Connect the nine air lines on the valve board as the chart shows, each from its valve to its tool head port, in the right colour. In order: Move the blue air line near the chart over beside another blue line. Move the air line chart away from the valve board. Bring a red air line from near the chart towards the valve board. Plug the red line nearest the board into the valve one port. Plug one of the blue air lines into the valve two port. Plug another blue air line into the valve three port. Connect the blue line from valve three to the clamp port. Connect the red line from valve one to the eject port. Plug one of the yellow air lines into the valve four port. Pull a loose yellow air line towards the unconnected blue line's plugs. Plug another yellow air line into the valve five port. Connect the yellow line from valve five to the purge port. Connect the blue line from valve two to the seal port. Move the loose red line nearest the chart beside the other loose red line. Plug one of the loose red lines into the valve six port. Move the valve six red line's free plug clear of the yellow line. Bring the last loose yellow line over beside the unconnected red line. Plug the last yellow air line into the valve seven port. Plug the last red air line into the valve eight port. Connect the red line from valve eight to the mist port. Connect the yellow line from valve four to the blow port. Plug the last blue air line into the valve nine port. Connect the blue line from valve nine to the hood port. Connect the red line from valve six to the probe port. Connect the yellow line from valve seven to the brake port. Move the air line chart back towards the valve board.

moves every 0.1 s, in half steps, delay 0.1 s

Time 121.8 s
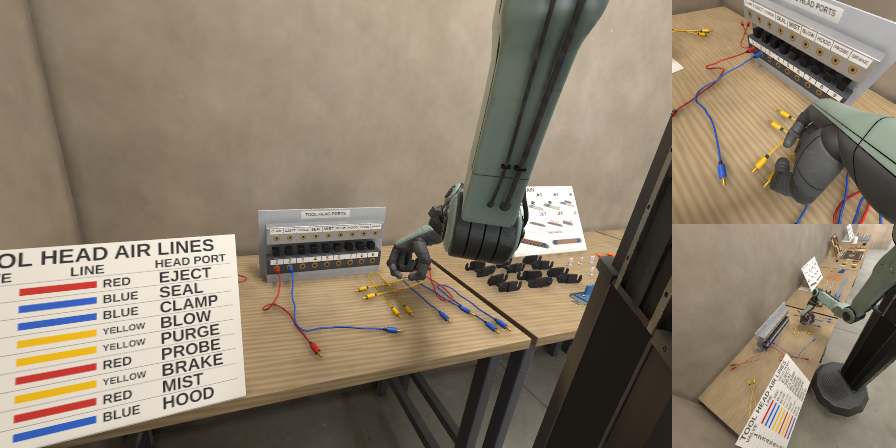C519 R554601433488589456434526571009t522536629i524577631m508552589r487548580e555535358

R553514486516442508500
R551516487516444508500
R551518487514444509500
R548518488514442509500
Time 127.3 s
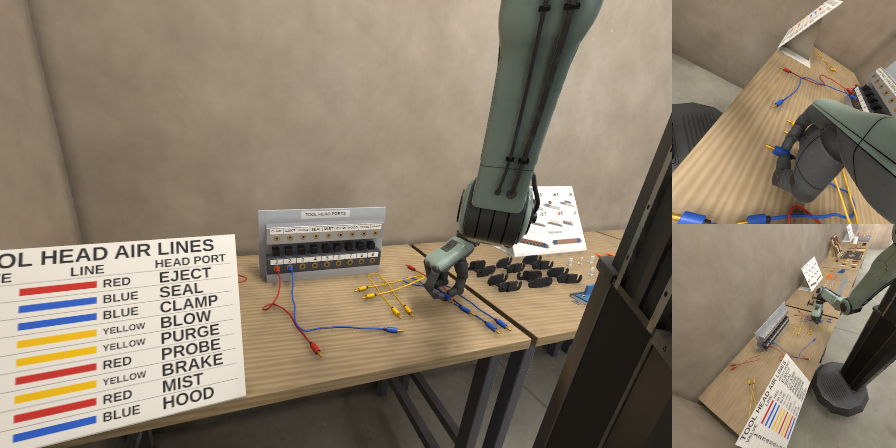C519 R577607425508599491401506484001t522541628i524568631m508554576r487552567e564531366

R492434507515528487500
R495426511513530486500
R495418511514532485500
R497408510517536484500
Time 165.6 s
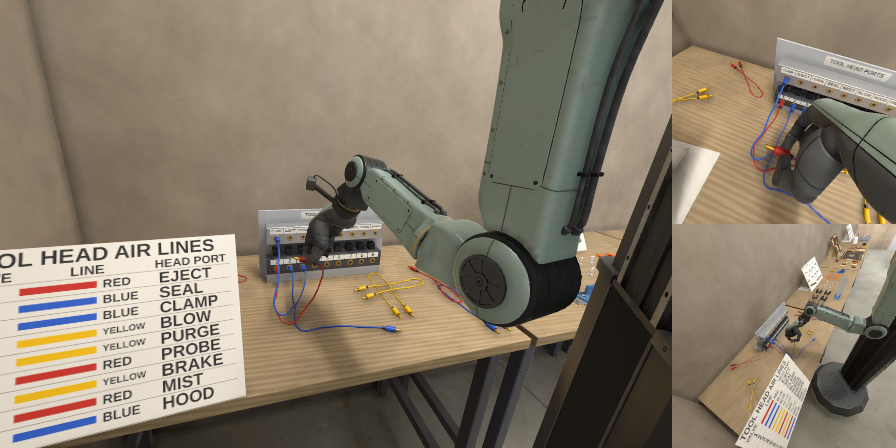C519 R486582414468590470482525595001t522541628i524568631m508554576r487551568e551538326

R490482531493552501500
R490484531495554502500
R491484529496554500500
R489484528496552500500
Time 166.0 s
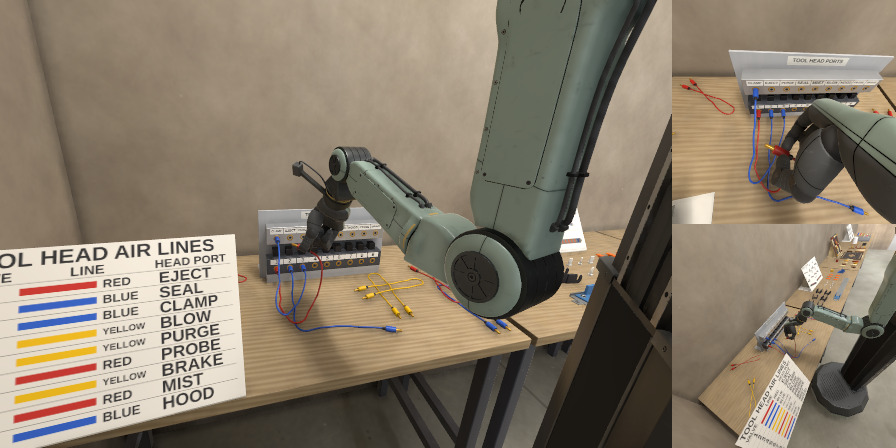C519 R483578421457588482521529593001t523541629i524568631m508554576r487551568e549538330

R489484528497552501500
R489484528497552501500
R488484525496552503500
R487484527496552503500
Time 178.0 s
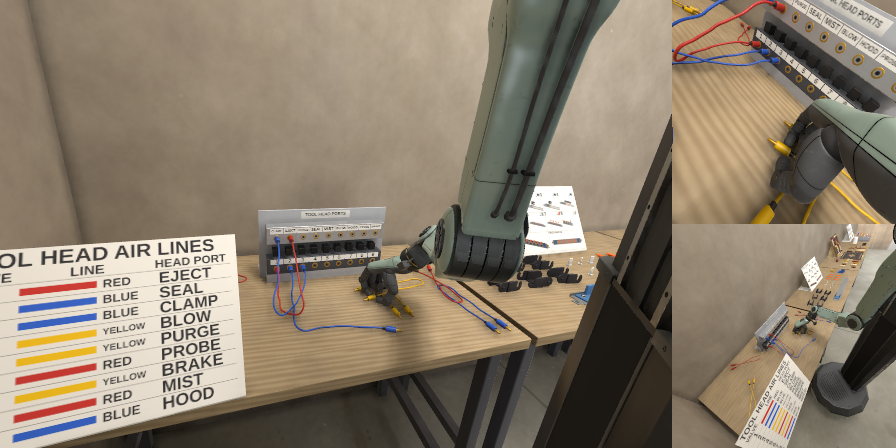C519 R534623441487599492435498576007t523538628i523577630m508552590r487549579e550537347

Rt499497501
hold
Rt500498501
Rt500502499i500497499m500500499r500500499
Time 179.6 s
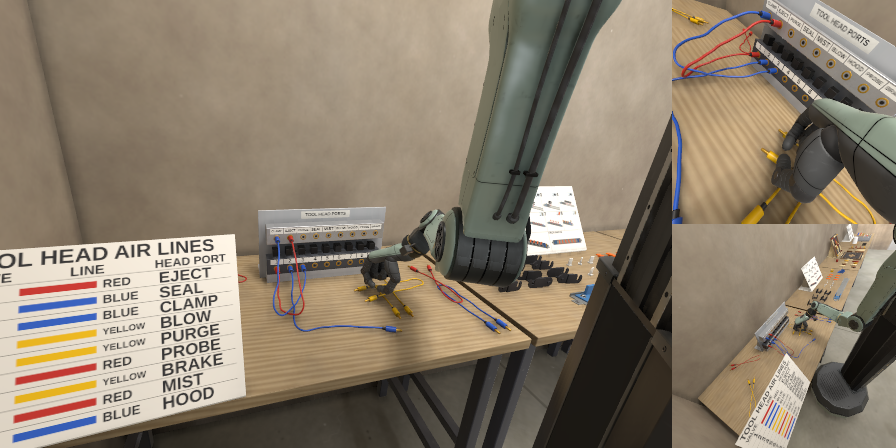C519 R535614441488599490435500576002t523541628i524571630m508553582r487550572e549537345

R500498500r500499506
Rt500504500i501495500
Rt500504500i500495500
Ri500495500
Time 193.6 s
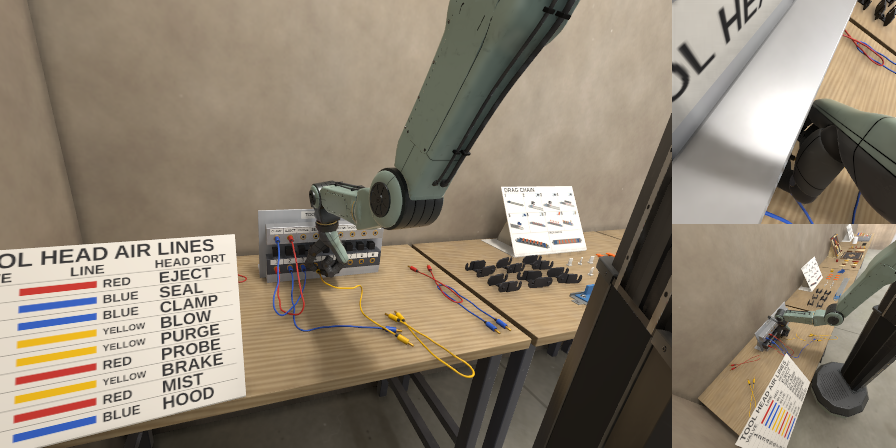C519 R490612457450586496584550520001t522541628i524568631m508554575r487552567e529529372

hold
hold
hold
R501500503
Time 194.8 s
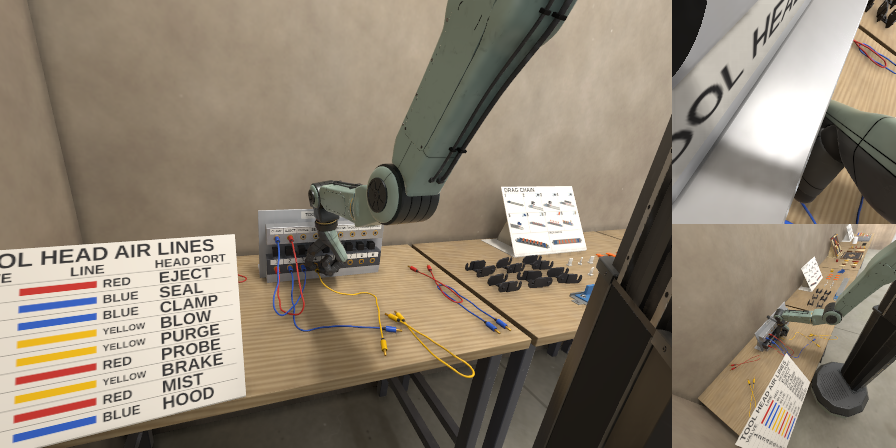C519 R490612459450586496584550520001t523541629i525568630m508554575r487552567e528527375

hold
R498498504t502511495i502490495m500499502r500499501
R497498505t503518491i504484491r500499502
R497498507t503520489i504481488m500500501r500499501
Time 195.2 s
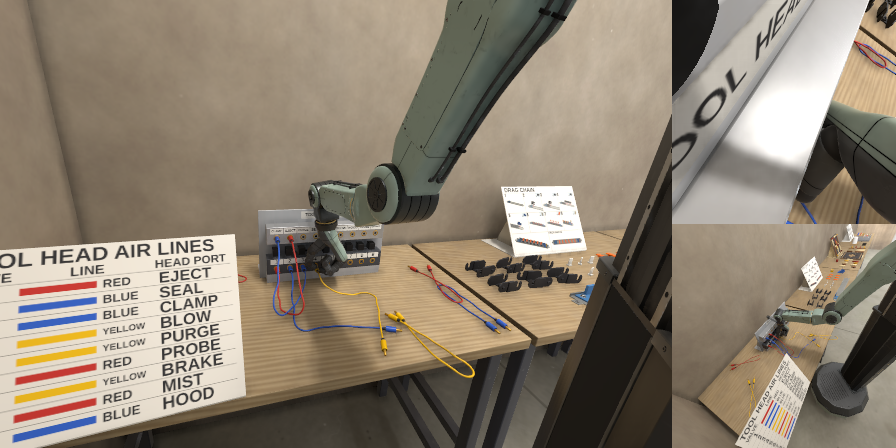C519 R490612459450586496584550520000t522541629i525568630m508554576r487552568e528527375

R496498509t503520489
R496498509m500501499r500500499
R493498510502500501500t504519490
R494498508
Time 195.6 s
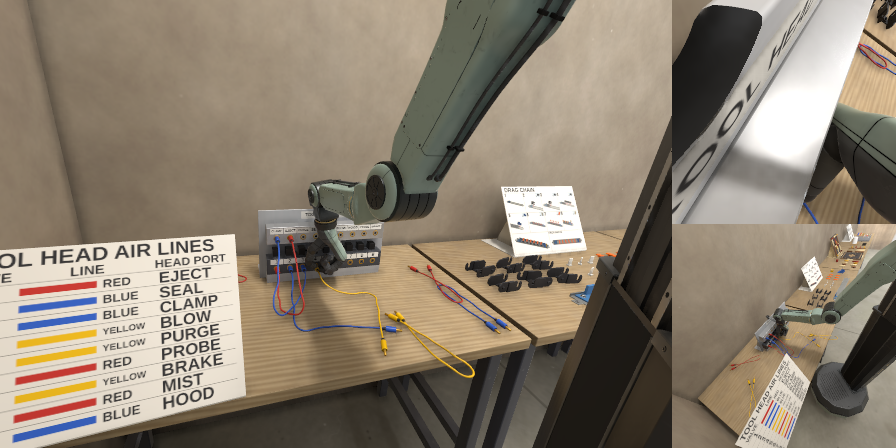C519 R489612461450586496584550520000t522543628i525568630m508554577r487551568e528527376

R493496510
R492496512
R491496514
R490496515
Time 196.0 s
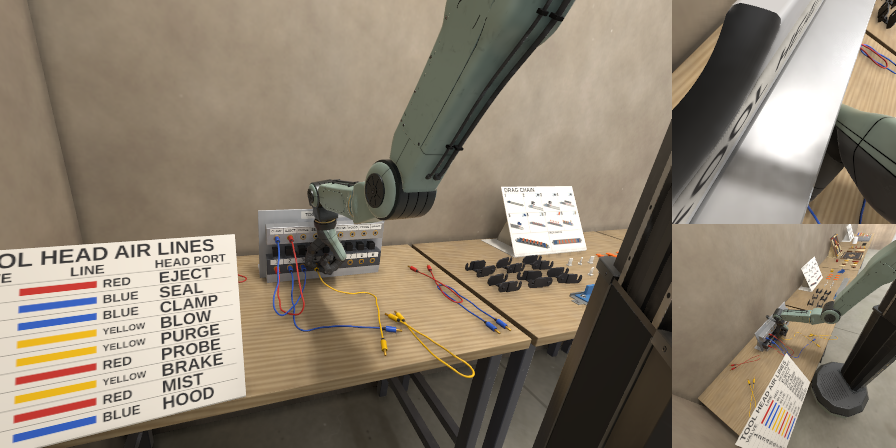C519 R489612461450586497584550520000t522543628i525568630m508554576r487551568e527526377

R492496516
R491496518
R489496519
R490496517
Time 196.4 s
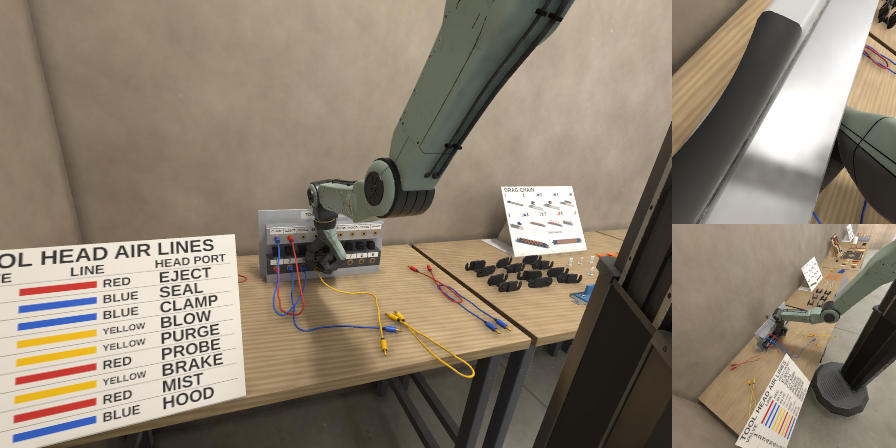C519 R489612462450586497584550520000t522543628i525568630m508554576r487551568e527525378

hold
hold
R497498505t502510496i502489495
R500498500t499500500i500499500
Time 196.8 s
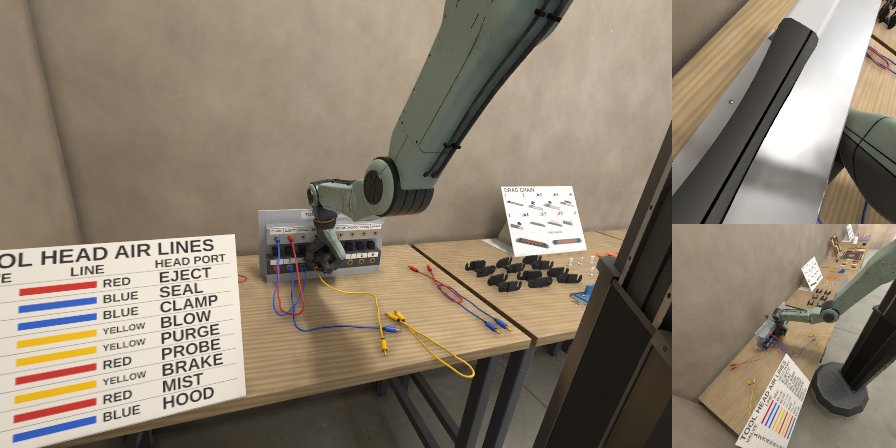C519 R489612462450586497584550520000t522543628i525568630m508554576r487551568e526525379

R501500498t500499500i500501500
hold
Rt500500499i500500499
Rt500499499i500500499
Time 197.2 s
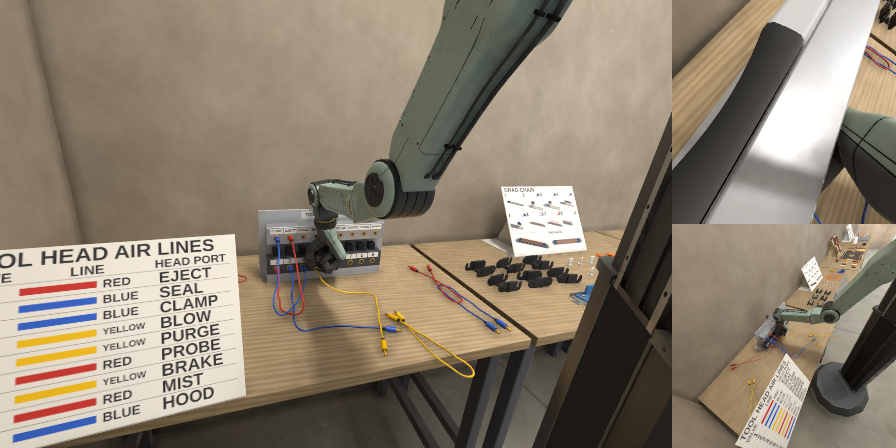C519 R489612462449586497584550520002t522541629i525570631m508554576r487551568e527526377

Rt500495500i499505499m500500501r500500501
R501498498t500493501i499508499m500499506r500498506
R509486495t501495501i499507500m500498509r500497508
R517476493t501499500i500503500m500498509r500498508
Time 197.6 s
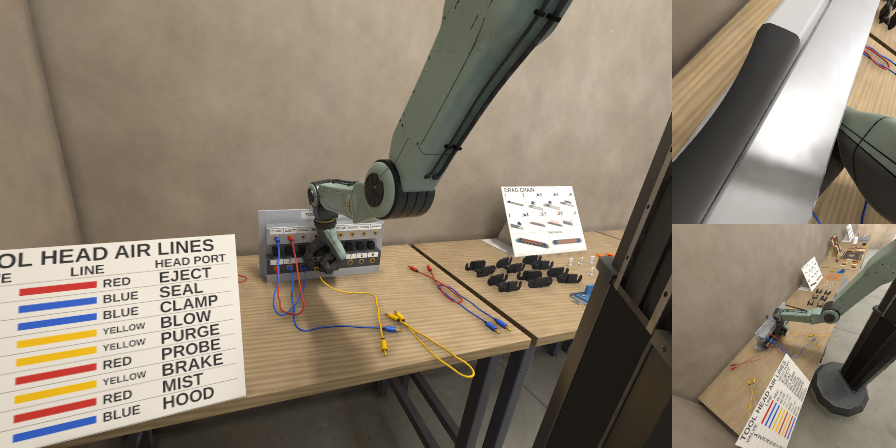C519 R489611462450586497584550520010t521536629i524576630m508554580r487550571e527526377

R523468489i500500501m500500507r500499506
R530464483501500503500i500499501m500500504r500500504
R544458477504498502500m500500503
R559454470505498503500i500499500
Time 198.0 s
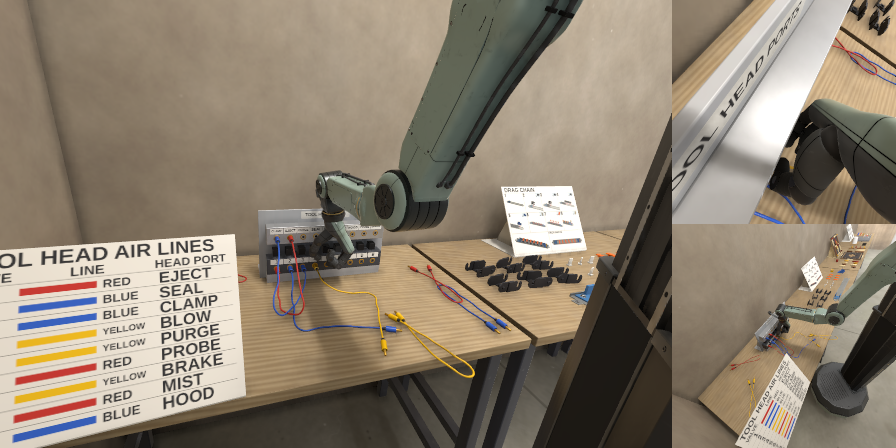C519 R495604459449586498584550521010t522536628i523577631m508552588r487548579e531529372

R571448463505498503500
R578446458506498501500
R564454464506500501500
R544468477504500502500
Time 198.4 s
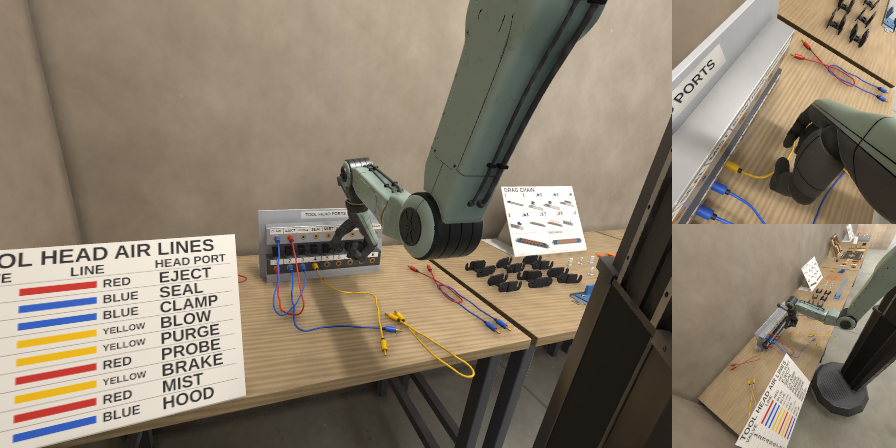C519 R511592451448585502583550525009t522536628i524576631m508552589r487548579e540535358

R523484489
hold
hold
hold
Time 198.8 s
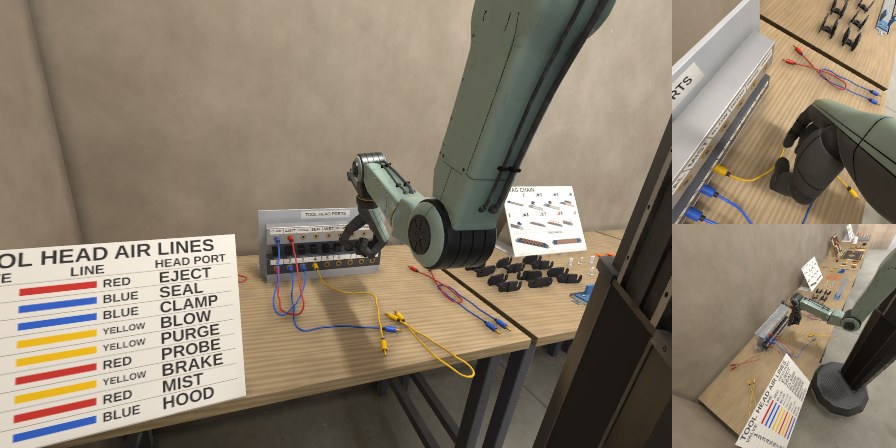C519 R515589449447585503583550525009t522536628i524576631m508552589r487548579e542536353

R513504486502494496500
R530508470503488493500
R545516453504484491500
R560520440508478488500
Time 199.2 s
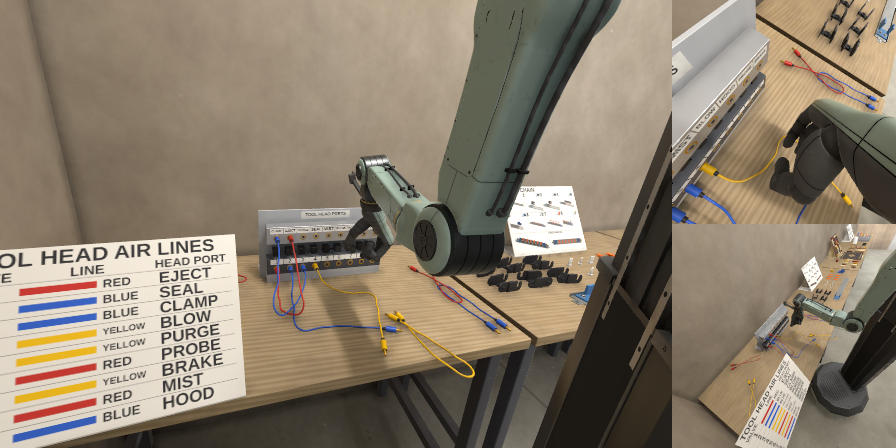C519 R520590445450587501583547531009t522536628i524576631m508552589r487548579e543537349

R570522429510474485500
R573524422509474482500
R574524420507474481500
R574524420508474479500
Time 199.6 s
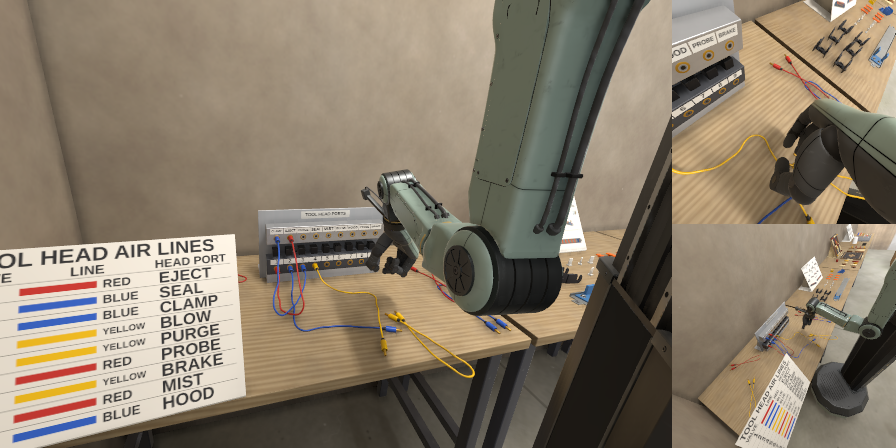C519 R536596428461592497579535550009t522536628i524576631m508552589r487548579e548538329

R573524422508472479500
R574526420508472479500
R572528419509474477500
R568530419508474475500
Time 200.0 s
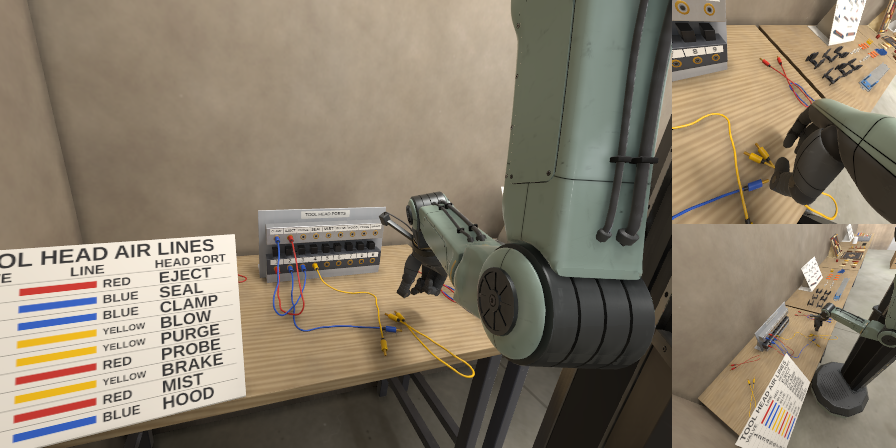C519 R553601411477597496571520568009t522536628i524576631m508552589r487548579e547534306

R560536427509472473500
R550542437508472475500
R534542457505478480500
R518534477504484487500
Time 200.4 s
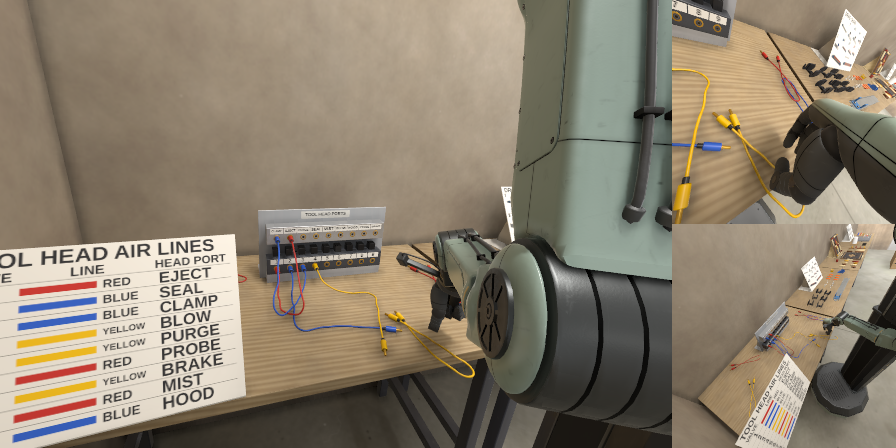C519 R566610395495600498557504582009t522536628i524576631m508552589r487548579e538528289

R508520493503492493500
hold
hold
hold
R499514502
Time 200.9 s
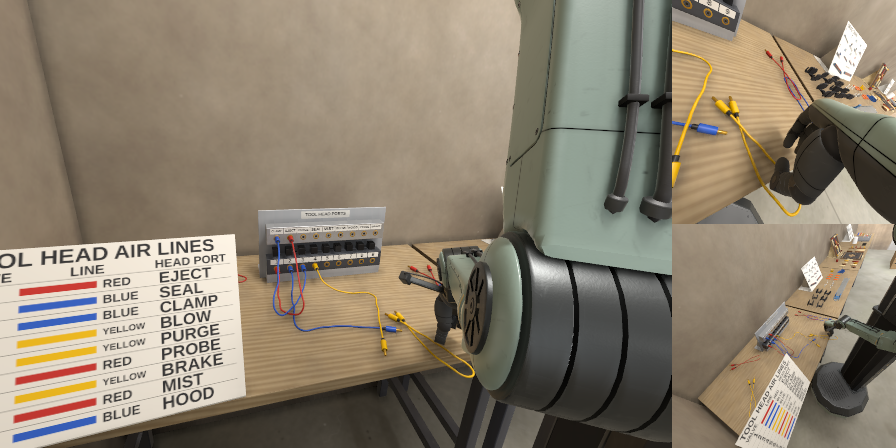C519 R568613394500600500552500585009t522536628i524576631m508552589r487548579e534526288

R500528504
R500532504
R499532502
R500530500
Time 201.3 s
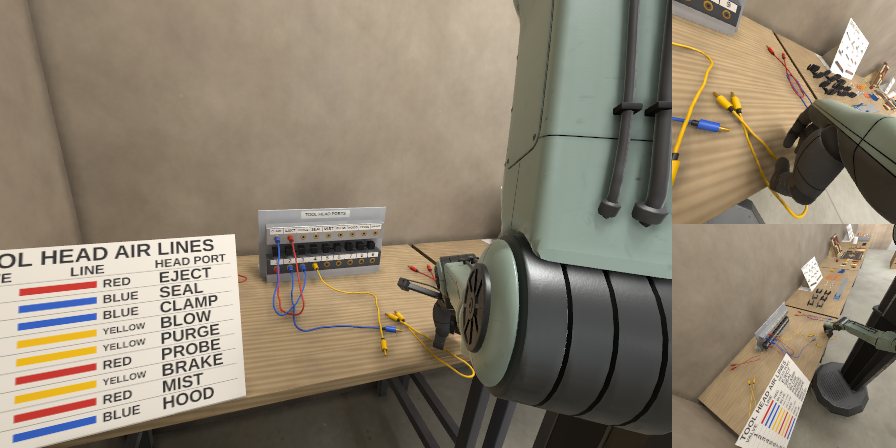C519 R568618395500600500552500585009t522536628i524576631m508552589r487548579e535527290

R500524500
R500514500
hold
hold
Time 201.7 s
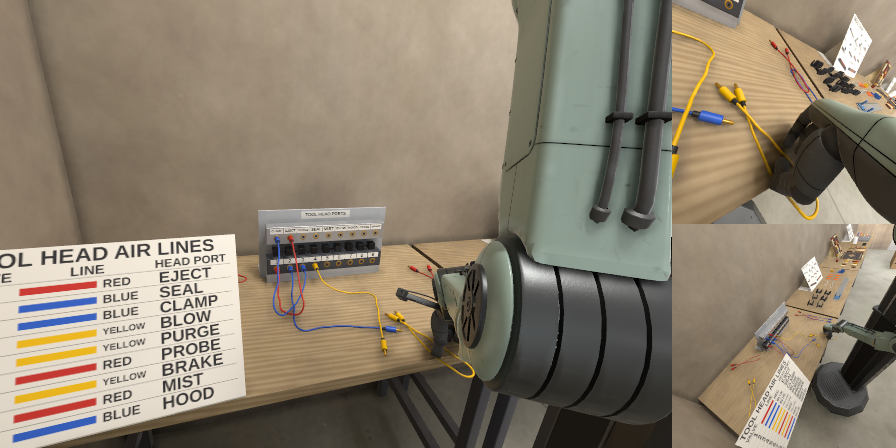C519 R568623395500600500552500585009t522536628i524576630m508552589r487548579e536528292

Rt500501500i500499500
Rt500504500i501496500
hold
Ri500496501
Rt500502500i500496501
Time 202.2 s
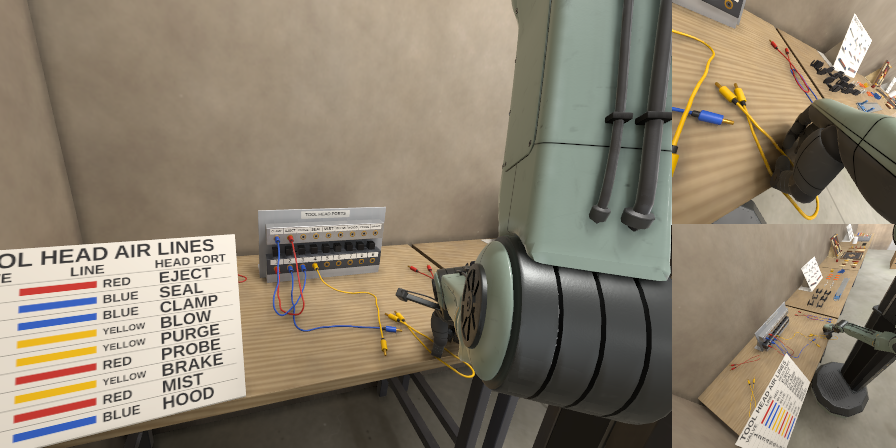C519 R568623395500600500552500585004t523539628i525572630m508552589r487548579e536528291

Ri500496501
Rt500503500i501495500
Rt500503500i501495500
Rt499504500i500495500
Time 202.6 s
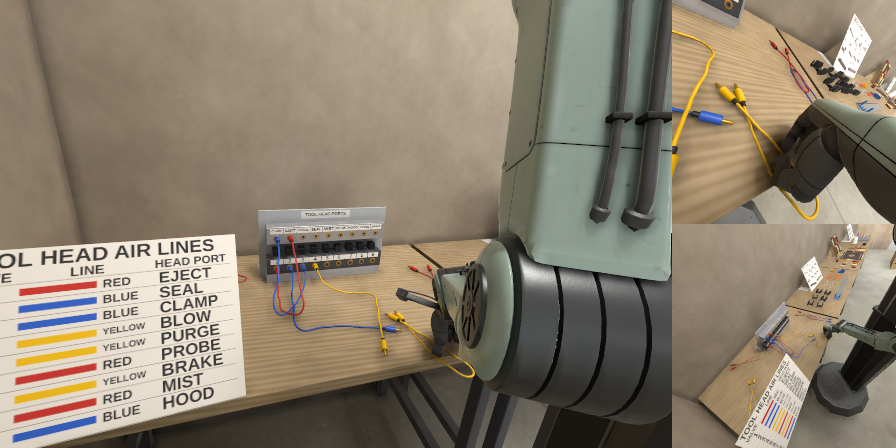C519 R568623395500600500552500585000t523542628i525567630m508552589r487548579e536528291

Rt500504500
Rt500504500i500496500
Rt500504500i500496500
Rt500505500
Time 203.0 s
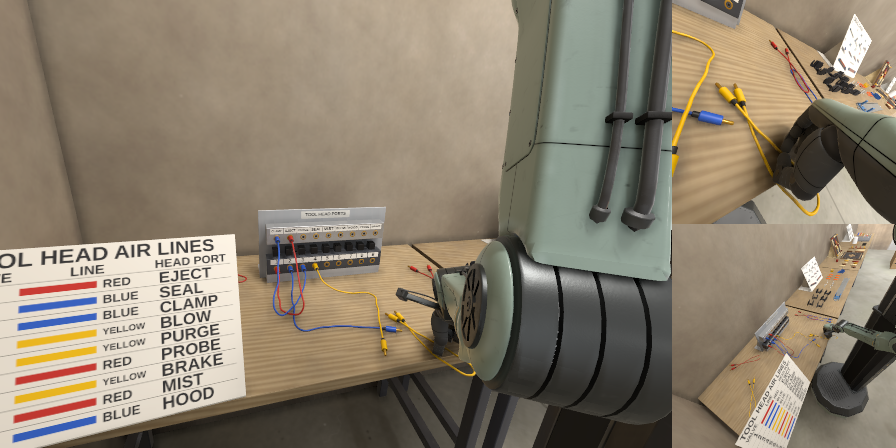C519 R568623395500600500552500585000t522545629i525564631m508552589r487548579e536528291

Rt500501499i500499500
Rt501505497i501496498m500500499r500500499
Rt501508496i501493496m500500496r500500496
Rt501509495i502492495
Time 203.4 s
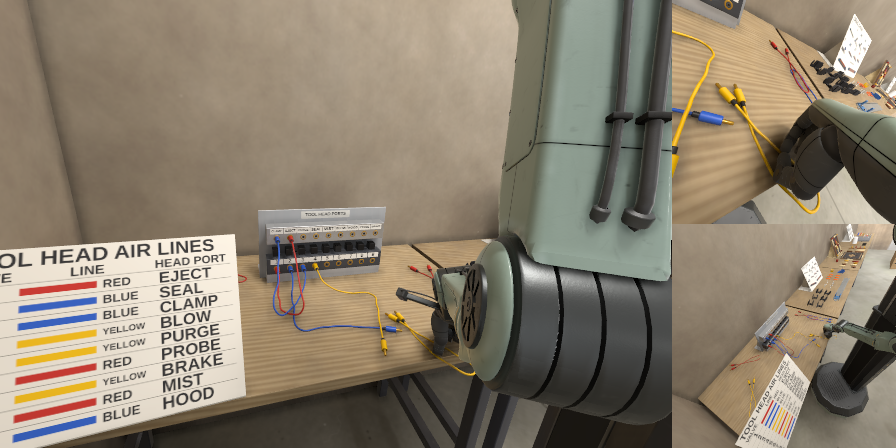C519 R568623395500600500552500585000t522545629i525563631m508552589r487548579e536528291

R501496498m500500496r500500496
R500490500m500500496r500500497
R499480502m500500496r500500497
R500474500i500493497m500500496r500501497
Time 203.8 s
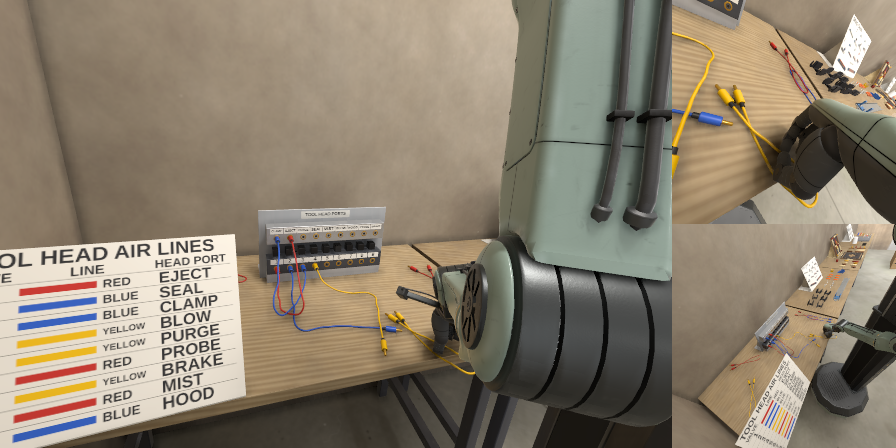C519 R568621395500600500552500585000t523546629i526562630m508552583r487548574e536528291

R500470500m500500496r500501497
R500468500m500500496r500501497
R500470500m500500496r500501497
R500474500m500501497
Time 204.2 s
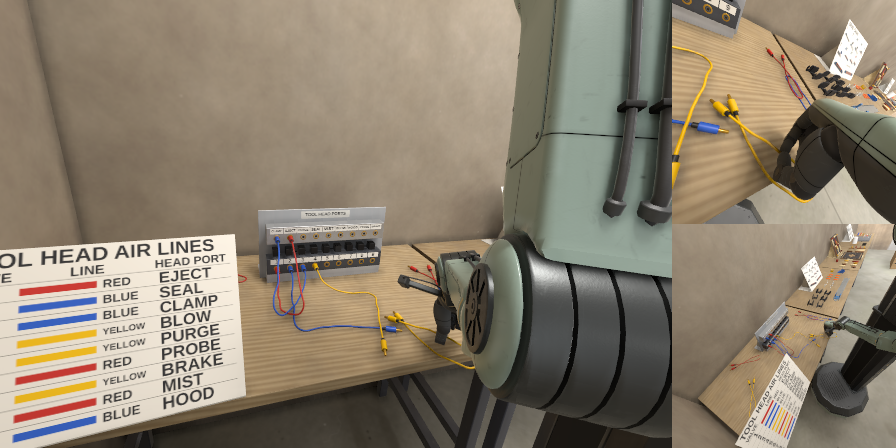C519 R568615394500600500552500585000t522546629i525562630m508552578r487550570e535527289

R500486500r500501498
Rm500501499r500502499
hold
hold
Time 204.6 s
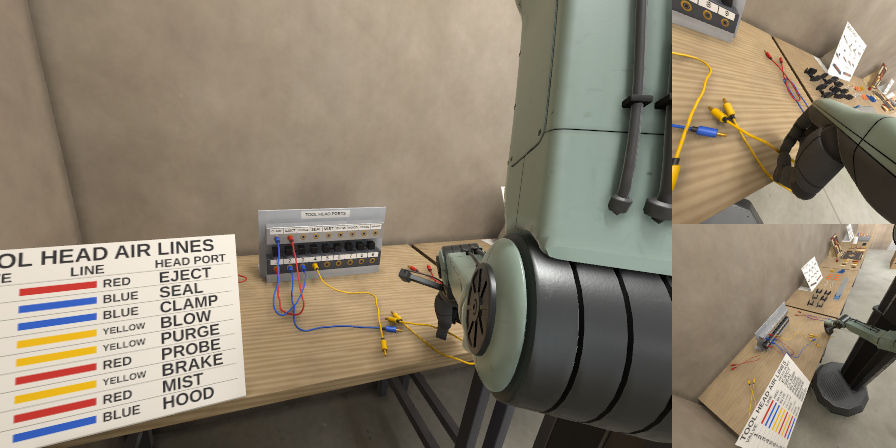C519 R568612394500600500552500585000t522546629i525562630m508554576r487551568e535526288

R491468514500492504500
R483434525499484511500
R480416533502480514500
R477408538503478517500
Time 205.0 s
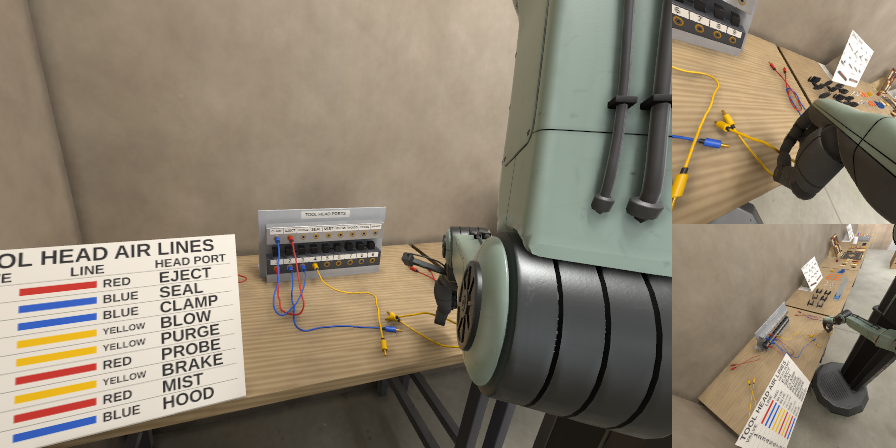C519 R565603398495600500546502589000t522546629i525562630m508554576r487552568e533527288

R476398540505476518500
R476390542507474519500
R476384540508472521500i502492495
R477380538509470522500
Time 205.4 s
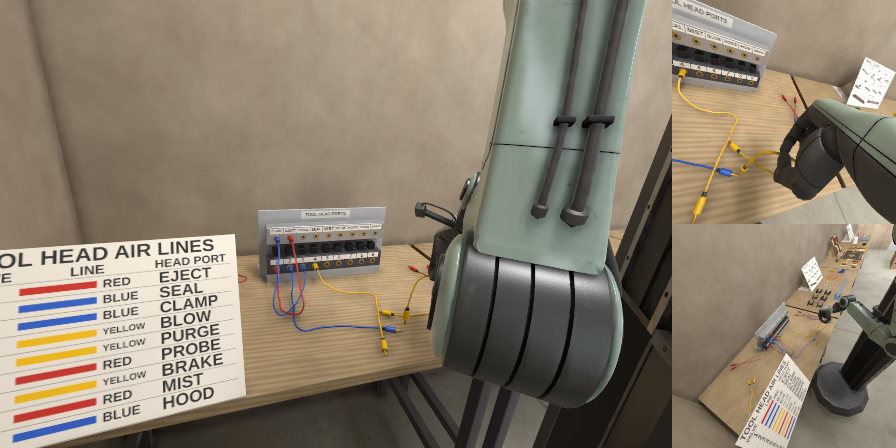C519 R559580407482598502528503596000t522545629i525563631m508554576r487552568e531529295

R481376535513470524500
R483378530513470524500
R491380524516468523500
R496384518516468521500
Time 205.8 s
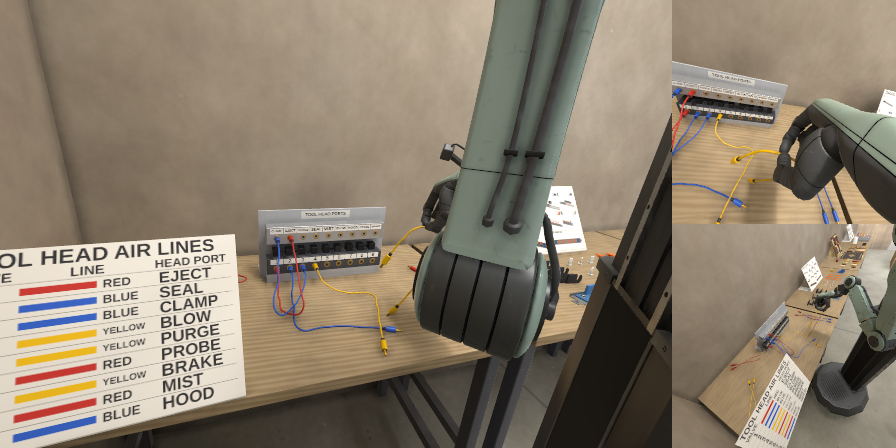C519 R554553414466594506506496600000t522545629i526563631m508554576r487552568e533535311

R501394512516470517500
R506408505515474514500
R512430497515476510500
R518452491515480505500
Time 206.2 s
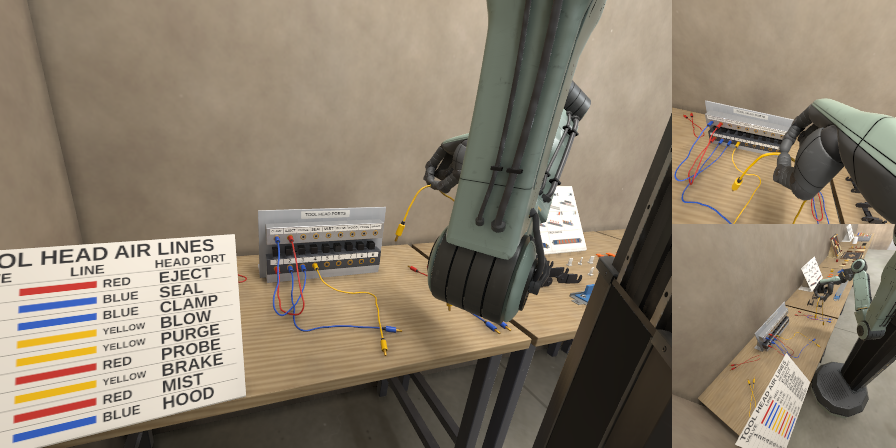C519 R555530416455589510486482597000t522545629i526563631m508554576r487552568e543538328

R518476486513486500500
R519496484510490494500
R519516484508490488500
R519532487505492485500
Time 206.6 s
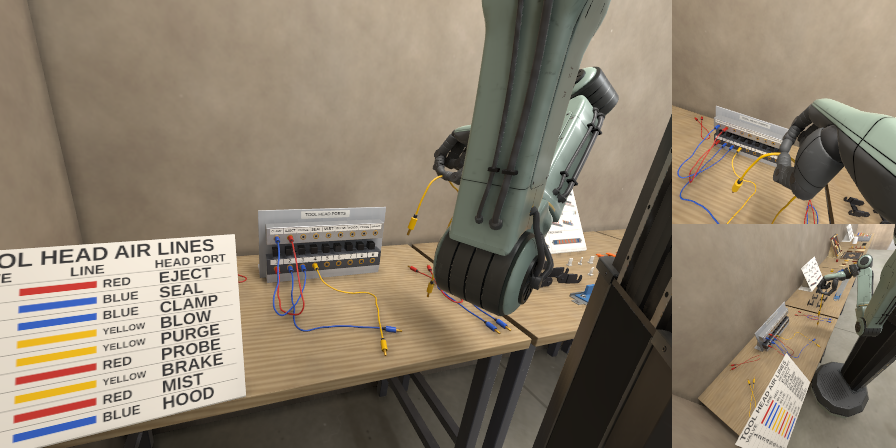C519 R559527413456589514476473593000t522545629i526563631m508554576r487552568e546538332

R517548493502492481500
R514560498499492479500
R511570505497490479500
R506578514496490480500
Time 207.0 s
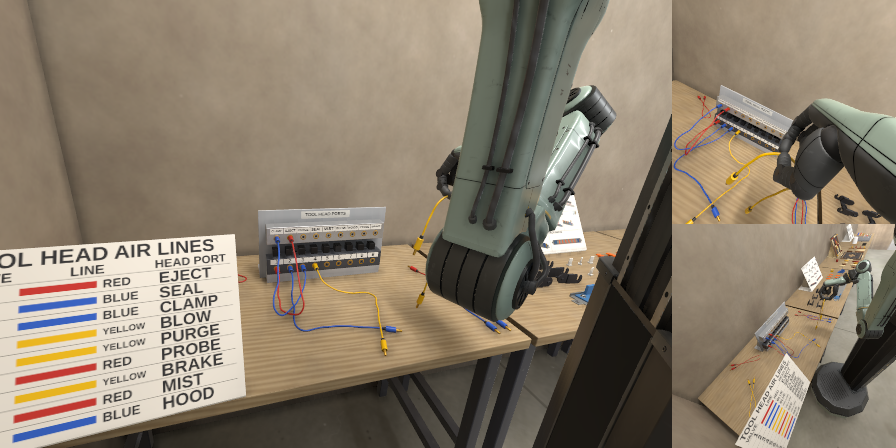C519 R563539412468594513466476591000t522545629i526563631m508554576r487552568e543538330

R502582523496488480500
R497582530496488480500
R494580535497488483500
R491576538499486484500
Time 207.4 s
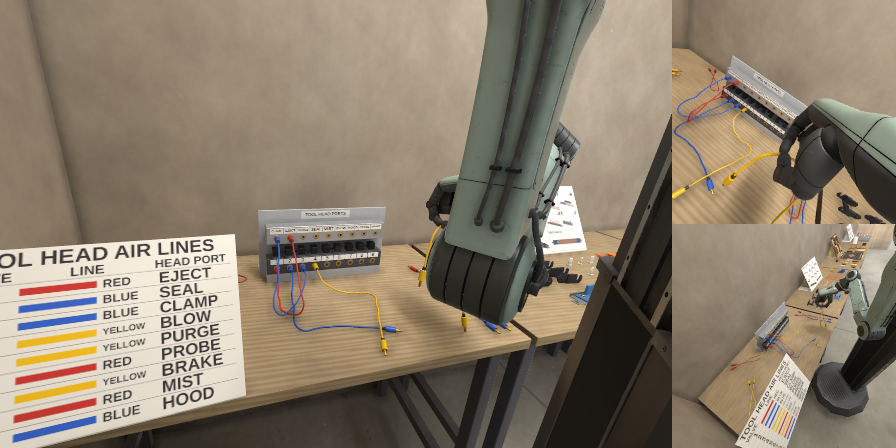C519 R564557417481598506454485588000t522545629i526563631m508554576r487552568e542538327

R493574539500486487500
R494576539499486488500
R502578543499486488500
R510580545501486489500
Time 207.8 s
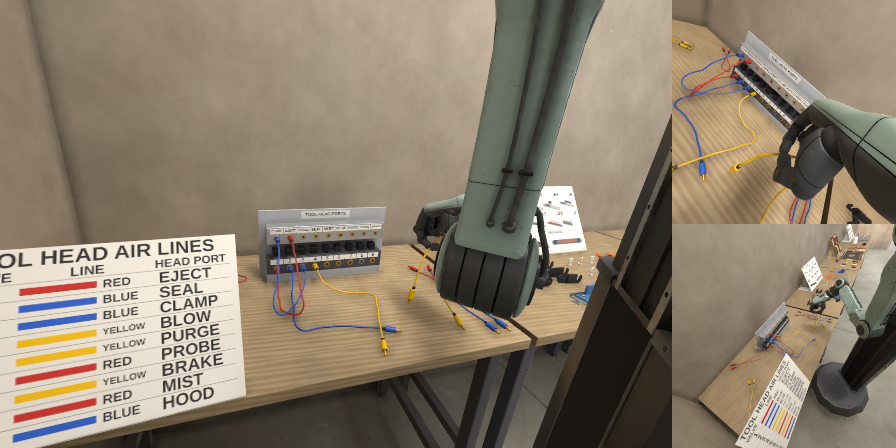C519 R563575426490599503443492582000t522545629i526563631m508554576r487552568e545538330

R522580546500486491500
R535580548502488492500
R546582548502490492500
R550584544501490494500
